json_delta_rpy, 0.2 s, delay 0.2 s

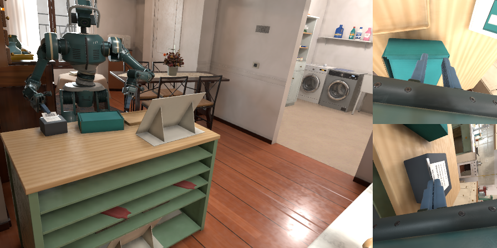R 438 -272 90, 81 43 -40, 40 9 91, 0. L 532 175 135, 29 -25 -92, 95 -3 31, 28. Base. Camera 2098 -286 663, -81 47 -36, 47 88 10

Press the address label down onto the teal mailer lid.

{"right": {"position": {"x": 2.1, "y": 0.6, "z": 13.1}}}
